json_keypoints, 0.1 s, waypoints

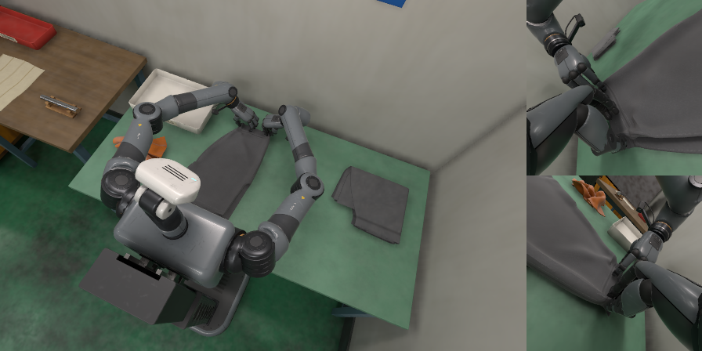R 679 -30 46, 8 6 -99, -4 100 6, 0, tips 16 36 125, 24 52 125, 6 52 127, -13 48 121. L 676 89 30, 7 -5 -100, -3 100 -5, 42, tips 17 -17 124, 26 -76 125, 6 -76 125, -15 -76 121. Base. Camera -66 -240 1162, 43 12 -90, 40 -91 8
{"right": {"points": [669.6, -37.3, 165.2, 679.8, -39.8, 45.3, 679.1, -19.8, 46.5], "thumb": [15.6, 36.2, 125.0], "index": [23.9, 52.0, 125.0], "middle": [5.6, 51.5, 126.6], "ring": [-12.6, 47.6, 121.2]}, "left": {"points": [667.2, 95.4, 149.3, 674.6, 120.4, 28.1, 676.6, 58.1, 31.4], "thumb": [16.6, -17.0, 123.6], "index": [26.2, -76.0, 124.9], "middle": [5.6, -76.0, 124.7], "ring": [-15.2, -75.8, 120.7]}, "base": [0.0, 0.0, 0.000]}

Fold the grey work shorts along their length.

{"right": {"points": [668.6, -37.7, 165.0, 679.7, -40.0, 45.1, 679.0, -20.1, 46.3], "thumb": [21.1, 71.4, 109.5], "index": [22.7, 34.1, 116.8], "middle": [5.6, 38.6, 119.8], "ring": [-12.1, 47.5, 121.2]}, "left": {"points": [667.9, 95.5, 143.1, 674.7, 120.4, 21.8, 676.8, 58.1, 25.2], "thumb": [16.7, -16.8, 123.0], "index": [26.1, -76.0, 124.9], "middle": [5.6, -75.8, 124.8], "ring": [-14.9, -75.9, 120.6]}, "base": [0.0, 0.0, 0.001]}
